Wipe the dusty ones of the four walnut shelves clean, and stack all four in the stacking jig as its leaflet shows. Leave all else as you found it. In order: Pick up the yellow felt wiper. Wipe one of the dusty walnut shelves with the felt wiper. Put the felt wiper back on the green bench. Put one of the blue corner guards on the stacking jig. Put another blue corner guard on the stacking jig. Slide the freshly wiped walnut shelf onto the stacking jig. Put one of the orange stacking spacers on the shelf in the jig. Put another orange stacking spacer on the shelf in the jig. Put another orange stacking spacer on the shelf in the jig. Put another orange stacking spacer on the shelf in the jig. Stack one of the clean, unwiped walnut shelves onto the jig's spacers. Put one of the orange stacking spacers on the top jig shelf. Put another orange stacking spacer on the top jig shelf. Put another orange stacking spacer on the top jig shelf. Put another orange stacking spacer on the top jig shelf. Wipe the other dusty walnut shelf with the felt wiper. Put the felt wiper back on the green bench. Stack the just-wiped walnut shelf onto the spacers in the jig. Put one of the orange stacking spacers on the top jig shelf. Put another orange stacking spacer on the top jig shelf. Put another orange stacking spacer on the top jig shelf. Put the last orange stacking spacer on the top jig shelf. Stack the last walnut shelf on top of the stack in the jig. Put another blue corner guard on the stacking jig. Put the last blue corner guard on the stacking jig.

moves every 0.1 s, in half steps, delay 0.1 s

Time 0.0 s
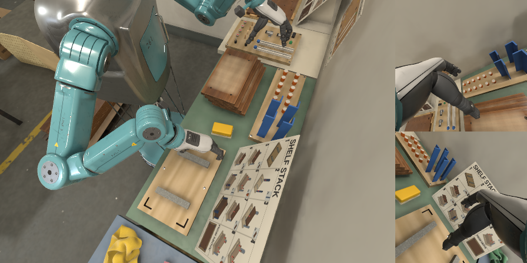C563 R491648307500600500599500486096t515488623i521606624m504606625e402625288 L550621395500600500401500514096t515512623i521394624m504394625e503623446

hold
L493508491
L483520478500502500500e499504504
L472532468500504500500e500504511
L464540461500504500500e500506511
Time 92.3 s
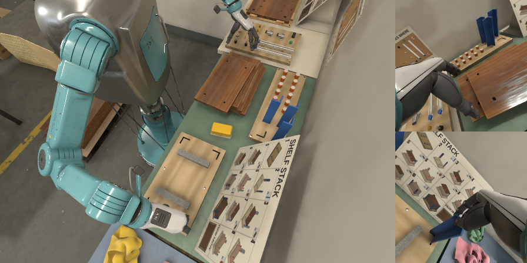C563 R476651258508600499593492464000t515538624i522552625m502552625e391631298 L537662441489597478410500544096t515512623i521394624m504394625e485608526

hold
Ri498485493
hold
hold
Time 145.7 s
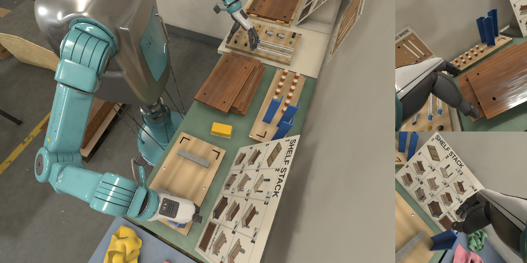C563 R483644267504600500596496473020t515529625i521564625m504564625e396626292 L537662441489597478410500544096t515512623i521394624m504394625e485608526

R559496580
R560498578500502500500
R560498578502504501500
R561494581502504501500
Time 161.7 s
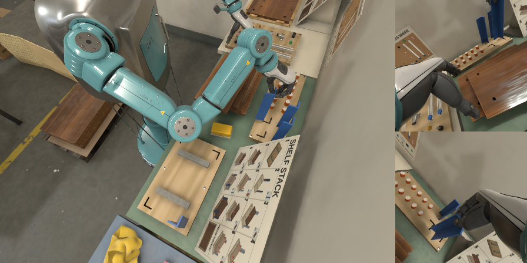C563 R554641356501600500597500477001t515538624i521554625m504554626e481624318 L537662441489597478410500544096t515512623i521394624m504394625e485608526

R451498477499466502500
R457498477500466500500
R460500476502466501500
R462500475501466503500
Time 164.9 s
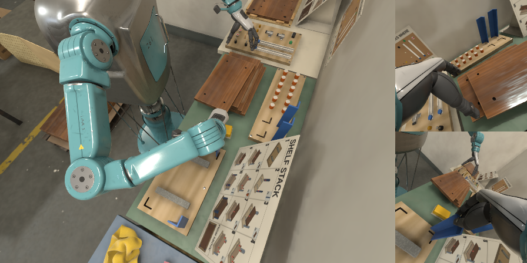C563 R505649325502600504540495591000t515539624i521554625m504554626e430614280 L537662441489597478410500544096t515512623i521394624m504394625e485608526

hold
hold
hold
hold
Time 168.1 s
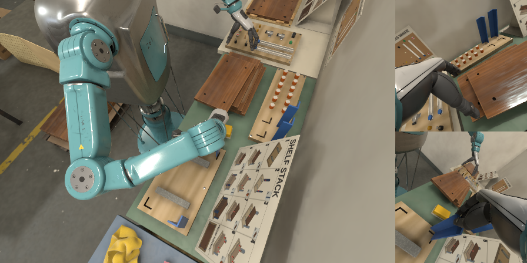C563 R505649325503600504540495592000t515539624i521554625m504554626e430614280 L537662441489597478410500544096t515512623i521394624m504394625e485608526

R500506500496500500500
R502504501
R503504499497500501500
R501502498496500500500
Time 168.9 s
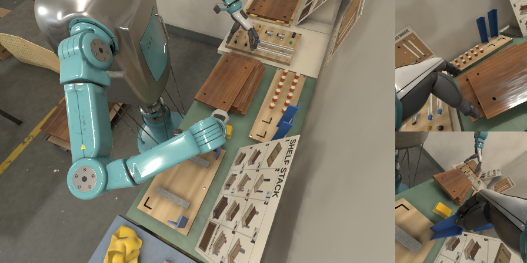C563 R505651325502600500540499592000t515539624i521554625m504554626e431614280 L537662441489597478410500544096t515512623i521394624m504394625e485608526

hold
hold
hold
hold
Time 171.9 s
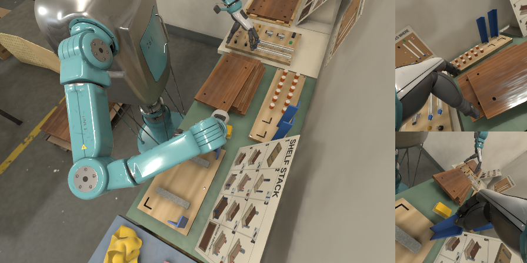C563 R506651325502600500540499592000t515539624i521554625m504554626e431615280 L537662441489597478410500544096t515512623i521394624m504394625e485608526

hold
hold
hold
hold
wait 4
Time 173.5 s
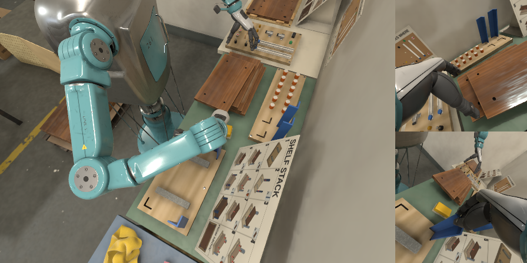C563 R506651325502600500540499592000t515539624i521554625m504554626e432615280 L537662441489597478410500544096t515512623i521394624m504394625e485608526

R500504500
R500506500
R500500500
hold
hold
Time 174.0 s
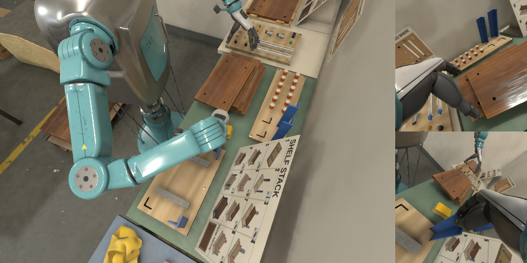C563 R506651325502600500540499592000t515539624i521554625m504554625e432615280 L537662441489597478410500544096t515512623i521394624m504394625e485608526

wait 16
Rt501511496
hold
hold
hold
hold
hold
hold
hold
hold
hold
hold
hold
R500500500
R500498500
R498498499
R496500499
hold
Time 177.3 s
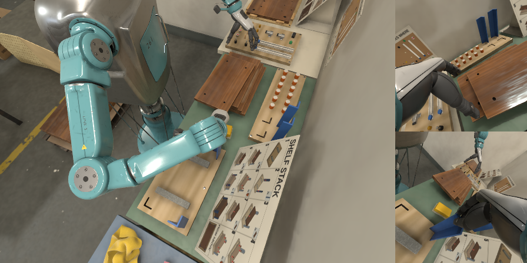C563 R506651325502600500540499592000t515539624i521554625m504554626e432615280 L537662441489597478410500544096t515512623i521394624m504394625e485608526

hold
hold
hold
hold
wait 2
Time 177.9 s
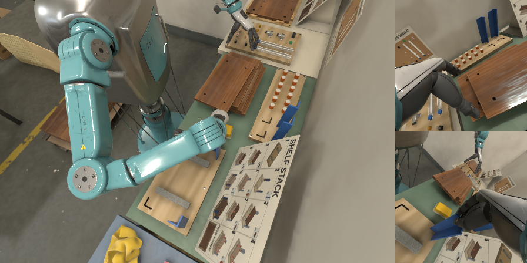C563 R505651325502600500540499592000t515539624i521554625m504554626e431615280 L537662441489597478410500544096t515512623i521394624m504394625e485608526

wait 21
R502498501
hold
hold
hold
hold
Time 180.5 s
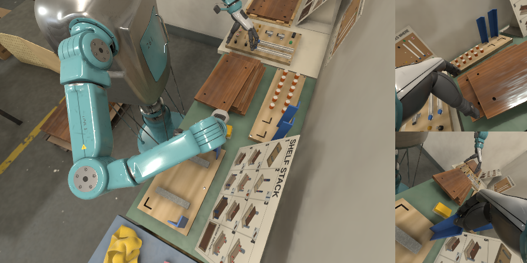C563 R506651325502600500540499592000t515539624i521554625m504554626e432615280 L537662441489597478410500544096t515512623i521394624m504394625e485608526

hold
hold
hold
hold
hold
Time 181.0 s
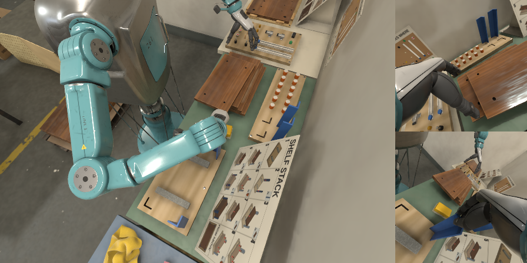C563 R506651325502600500540499592000t515539624i521554625m504554626e431615280 L537662441489597478410500544096t515512623i521394624m504394625e485608526

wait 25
R501502498
hold
R500504500
hold
R500504500
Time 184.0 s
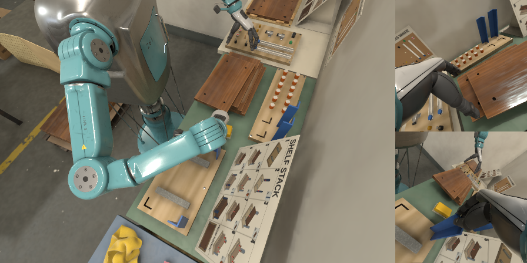C563 R506651325502600500540499592000t515539624i521554625m504554626e431615280 L537662441489597478410500544096t515512623i521394624m504394625e485608526

R500504500
R500506500
R500506500
R500508500
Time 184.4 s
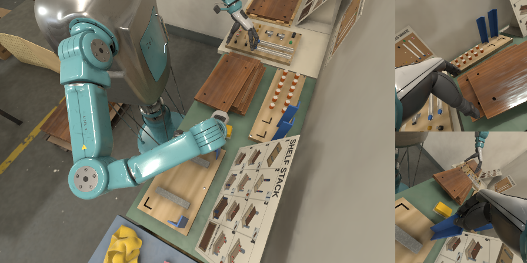C563 R506653325502600500540499592000t515539624i521554625m504554626e431615280 L537662441489597478410500544096t515512623i521394624m504394625e485608526

R500510500
R500510500
R500508500
R498506499
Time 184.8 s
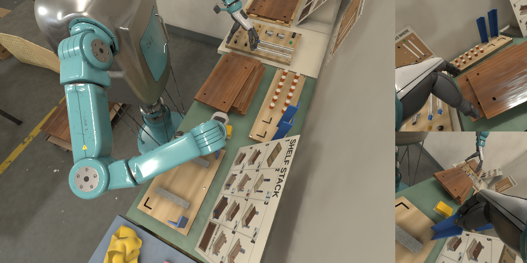C563 R506655325502600500540499592000t515539624i521554625m504554626e431616281 L537662441489597478410500544096t515512623i521394624m504394625e485608526

R498506499
R500504500
hold
R500502500
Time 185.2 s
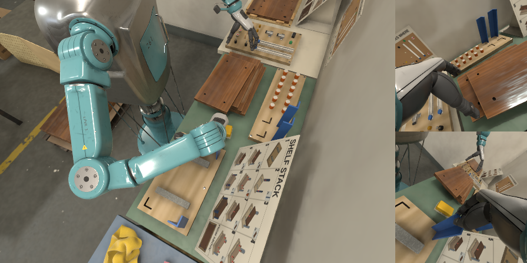C563 R505656325502600500540499592000t515539624i521554625m504554626e431616281 L537662441489597478410500544096t515512623i521394624m504394625e485608526

R500502500
R500502500
R500502500
R500502500
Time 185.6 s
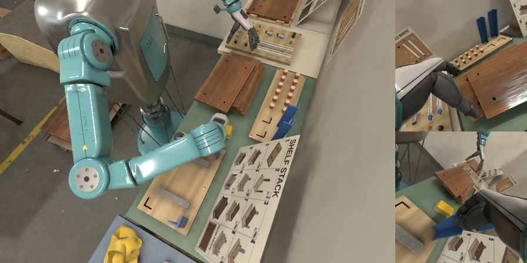C563 R505656325502600500540499592000t515539624i521554625m504554626e431616281 L537662441489597478410500544096t515512623i521394624m504394625e485608526

R500502500
R500502500t500510496i499493497
R500502500
R500504500
hold
R500500500
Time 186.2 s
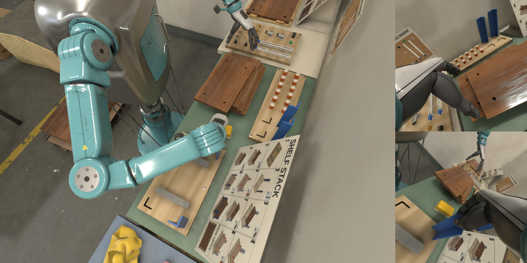C563 R505657325502600500540499592000t515538624i520554625m504553625e430617281 L537662441489597478410500544096t515512623i521394624m504394625e485608526

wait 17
Rt500507498i500496499m501497498
R501500498t500502500i500499500m500499500
Rt500499500i500501500m500501500
Rt500499500i500501500m500502500
Rt500498500i500502500m500502500
Rt500498500i500503500m500503500
Rt500493500i500507500m500509500
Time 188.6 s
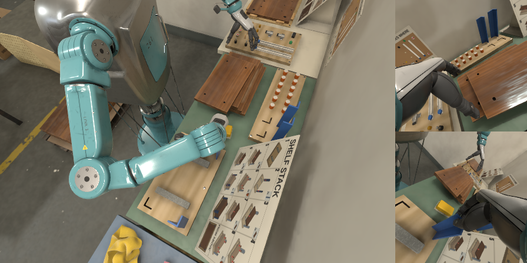C563 R506657325502600500540499592004t515536624i520556625m504555625e431617281 L537662441489597478410500544096t515512623i521394624m504394625e485608526

Rt500494500i500507500
Ri501505500
Ri501503500
hold
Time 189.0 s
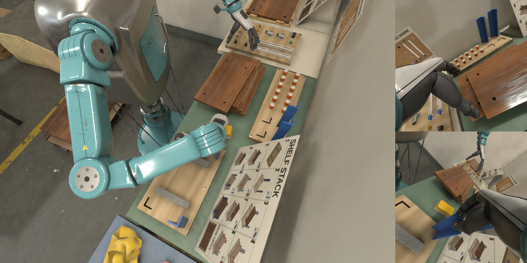C563 R506657325502600500540499592019t515530624i521563625m504564625e431617281 L537662441489597478410500544096t515512623i521394624m504394625e485608526

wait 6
Lm500505501
Li497500500m500528496
Li495500500m501553477
Lm502552460
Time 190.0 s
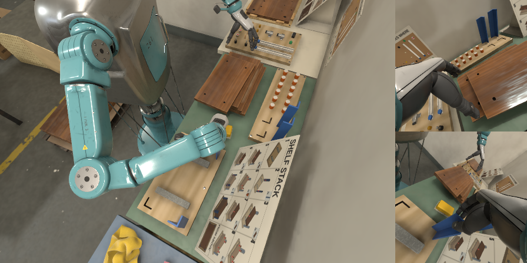C563 R506657325502600500540499592020t515530624i521564625m504564625e431617281 L537662441489597478410500544093t515512623i519394624m504414623e485608526

Li497500500m501530456
Lm501510473
hold
Lm500501497
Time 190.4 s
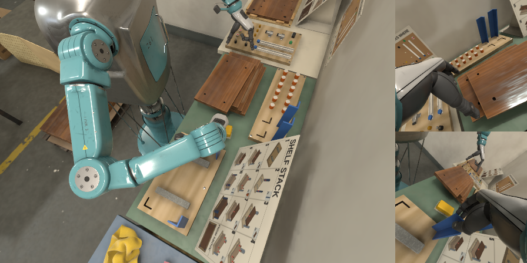C563 R506657325502600500540499592020t515530624i521564625m504564625e431617281 L537662441489597478410500544072t515512623i515395624m506456577e485608526

Lm500500498
hold
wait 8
R500480500
R501458503
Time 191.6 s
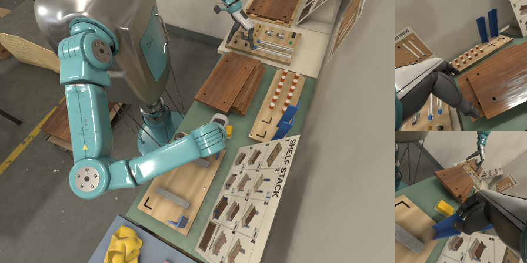C563 R505657325502600500540499592020t515530624i521564625m504564625e431616281 L537662441489597478410500544072t515512623i515395624m506456574e485608526

R500444506500504500500
R498446512501512503500
R498468523503522503500
R496490533503530503500
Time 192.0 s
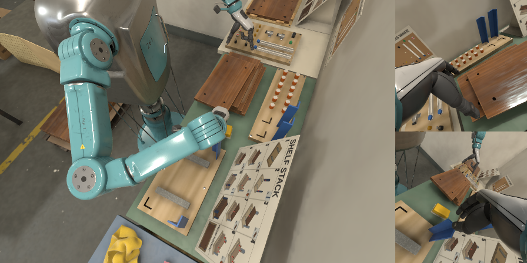C563 R505646327501600500545499589020t515530624i521564625m504564625e432613280 L537662441489597478410500544072t515512623i515395624m506456574e485608526

R495502536505536504500
R497502537505536504500
R497504537503536503500
R496504539503536503500
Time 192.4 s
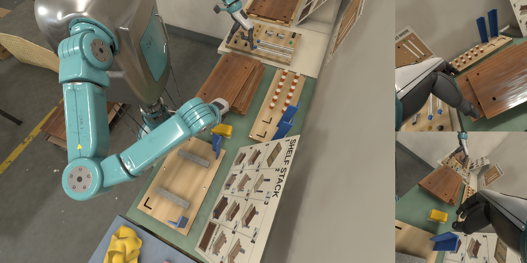C563 R504646334499600503566499575020t515530624i521564625m504564625e430613279 L537662441489597478410500544072t515512623i515395624m506456574e485608526

R496504539505536504500
R496504539505536504500
R496504539505536504500
R496506539505538504500
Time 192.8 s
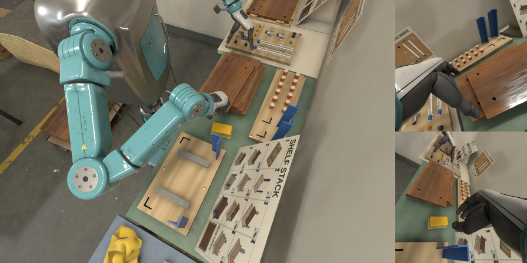C563 R503647343497600506584499555020t515530624i521564625m504564625e432617281 L537662441489597478410500544072t515512623i515395624m506456574e485608526

R495508536503538503500
R494510534504536501500
R495514530506534500500
R497514518506524500500
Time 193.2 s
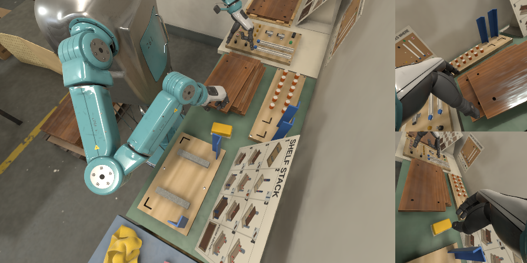C563 R502648350497599510595499530020t515530624i521564625m504564625e436626286 L537662441489597478410500544072t515512623i515395624m506456574e485608526

R500508506502510501500
hold
hold
R500500500500500500500
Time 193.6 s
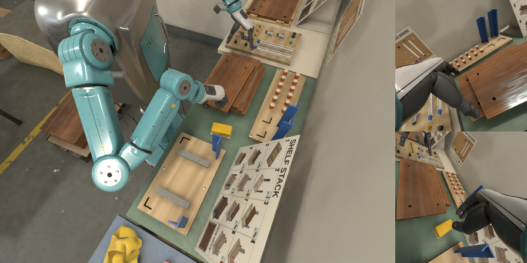C563 R502650352498599512597499522020t515529624i521564625m504564625e436627287 L537662441489597478410500544072t515512623i515395624m506456574e485608526

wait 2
Rt501498500i500503501m500499499
Rt500487502i499515503m501489490
Rt500474502i496526502m501479472
Rt500469500i495533498m502482458
Rt500471497i495526496m501492466
hold
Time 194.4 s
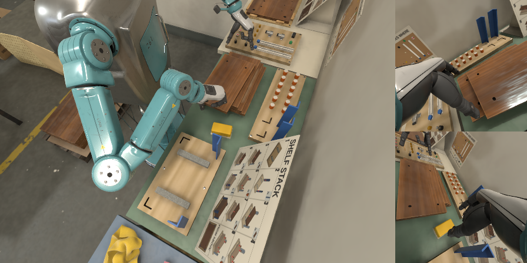C563 R502650352498599512597499522046t515506627i518591628m505543596e436627287 L537662441489597478410500544072t515512623i515395624m506456574e485608526

Rm500499494
Rm500500495
Rm500501496
hold
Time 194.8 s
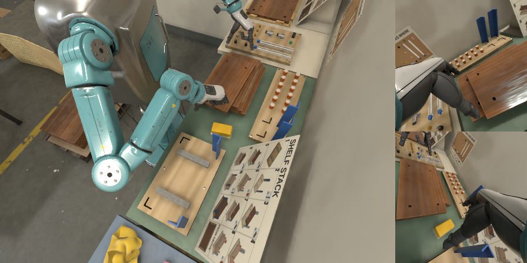C563 R502650352498599512597499522070t515488623i515604624m506543576e436627287 L537662441489597478410500544072t515512623i515395624m506456574e485608526

hold
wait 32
R502510505502508501500t500508501i500496501 L500504500t500492502i500503501
R504520512504516501500t500513501i500490501 L502508501500502500500t500486501i500509501
R508530518504526500500t500514501i500488501 L502512501t500485501i500513501
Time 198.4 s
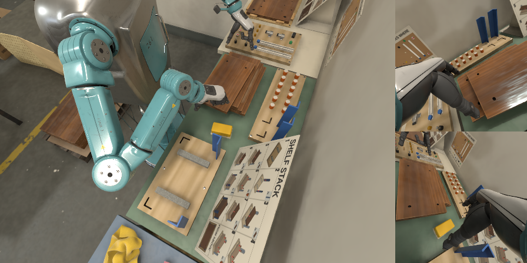C563 R502651353498599513598499519064t515493624i515600626m506544574e436630289 L537662441489597478410500545066t515508624i515398625m506456574e485608526

R509536521504532500500t500506500i500492499 L502514501500502500500t500496500
R508540524506536500500t500504500i500499499 L504516501500504500500t500493501i500507501m500500499
R504542523506536500500t500503500 L504516501t500498500i500501500m501500500
R500542523506534500500t500502500i500499500 L504516501500502500500t500493500i500506500
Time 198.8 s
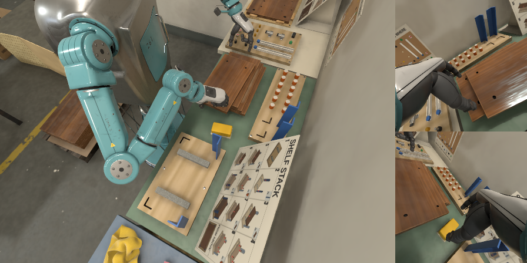C563 R504659358501598517600499495049t515503624i515591625m506544574e436640298 L538665441489597478412500547048t515496625i515410626m506456574e485609526

R495540526506534500500 L502516501500502500500t501485499i501516499m500500497
R485536528504536500500 L502516501500504500500t500501500i500499500m499500500
R477534532504536500500 L501516498
R473530532505532498500 L501514498500502500500m500500502
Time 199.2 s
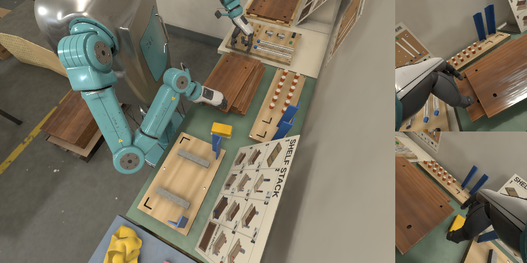C563 R502667363506598521595500469047t515504624i515590625m506544574e433650309 L539669441488597478413500549039t516490625i516416626m506456573e485611525

R472528528503528497500 L501512498500502500500
R478520524503522499500 L501510498500502500500
R485514518502516501500 L502508501499502502500
R492508510500508500500
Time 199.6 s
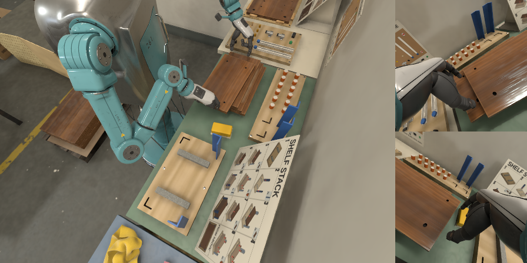C563 R498672369512597522588500452047t515504624i515589625m506544574e428655318 L539671441488597479413500550047t515495625i515411626m506456574e486611524

hold
hold
R500504500500500500500 L500506500
R500510500 L497514501501500498500
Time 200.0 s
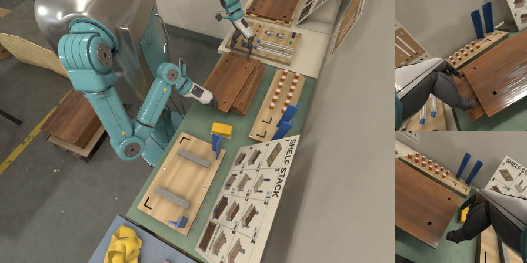C563 R497673370512597521587500450047t515504624i515589625m506544574e428655319 L539671441487597478413500550047t515495625i515411626m506456574e486611524

R497518501 L496522500
R495520502 L496526500
R495520502 L496524499
R499516504 L497518497
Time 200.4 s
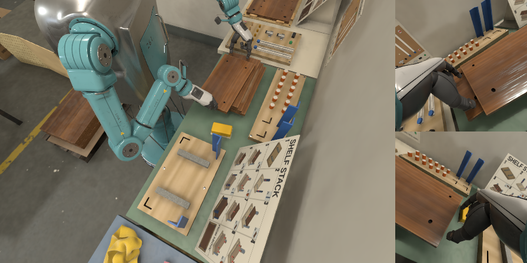C563 R496677370512597521587500450047t515504624i515589625m506544574e425655318 L538676441488597479413500550047t515495625i515411626m506456574e485614524

R500512504500502500500 L496516494
R501508503 L496512494
Re502498494 L499506497
R500502500
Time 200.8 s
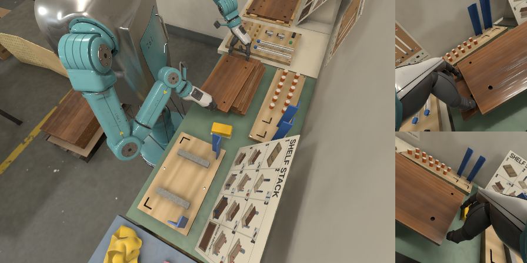C563 R496679371512597521586500449047t515504624i515589625m506544574e425655319 L537679440488597479413500550047t515495625i515411626m506456574e485615523

hold
hold
L498502499t500500499
R503498503 L497502497
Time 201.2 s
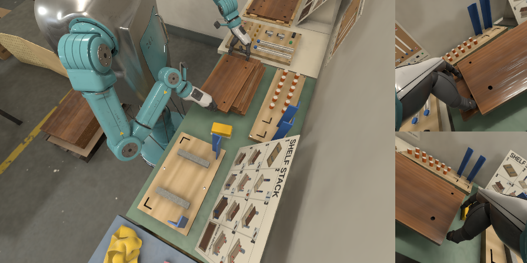C563 R496679371512597521586500449047t515504624i515589625m506544574e425655318 L537679440488597479413500550047t515496625i515411626m506456574e485615523

R503498508 L494502493
R505500508 L495502492
R505500508 L495502492
R505500508t502500500 L496500488500502500500i500500499
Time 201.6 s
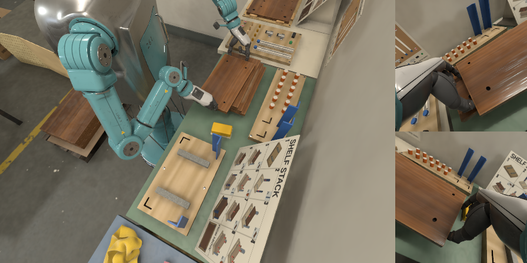C563 R497679372512597521586500449047t513504624i514589625m506544574e427656320 L537679439488597479413500550047t513496624i515411626m506456574e485616523

R503500508 Lt502500501
Rt505500500
R503500508t505500501 Lt504500501i502499500
Rt506500501i503500501 L495502492
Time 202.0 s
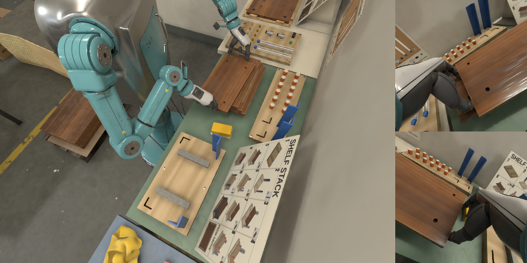C563 R497679372512597521586500449047t512504624i513589625m506544574e427656321 L537679439488597480414500550048t512496624i513411625m506456574e485616522

Rt507500501 Lt505500501i503499501
Ri504500500
Rt505502500i503498500 Lt506500500
Rt504506500i502494500m500500498 Lt505501500i503501500
Rt504511500i502490500m500500497 Lt503496500i502506500m500500499
Rt504507501i502494501m500500497 Lt503490500i502512500m500500497
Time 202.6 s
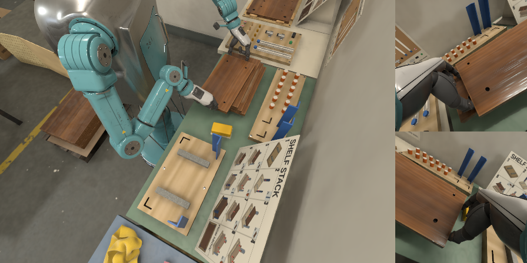C563 R497679372512597521586500449045t511506624i513588625m506544573e427656321 L537679439488597480414500550048t513496624i514411625m506456574e485616522

R503498508t504502501i502497501m500500497 L495498490i502510500
R503494510t504498500i502500500m500500497 L495496490t503492500i502505500m500500497
R503490510t504498500i502500500m500500497 L495492490t503498500i502500500m500500497
R503486508t504498500i502501500m500500499 L493486489t503502501i502498501m500500497
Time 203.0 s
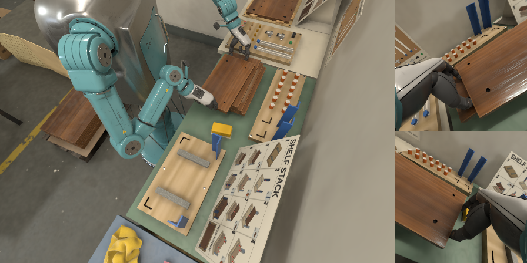C563 R497679373512597520586500448041t511509625i513586625m506544570e427656321 L537679439488597480413499550038t512490624i513418625m506456571e486616522

R503484508t504498500i502502500m500500501 L493482489i502497501m500500497
R503484508t504497500m500500502 L493484489t504504500m500500499
R506488507503496499500m500500503 L493488491497500501500i502498500m500500501
R509492505503494497500 L490492492497498501500i502498500m500500503
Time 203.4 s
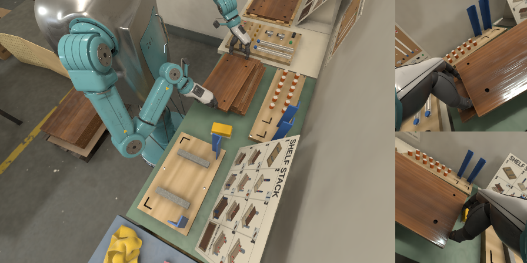C563 R497677373512597520586501448043t510508624i513587625m506544570e428656322 L537677439488597480413500550041t511491625i513414626m506456568e485615523

R509494505501494496500 L488492491498498499500t504503500
R509492504501492498500m500500501 L486492492498496499500m500500502
R509494504503492499500 L486494492497496501500m500500502
R512494502503492499500m500500501 L488496491496498500500i503498500
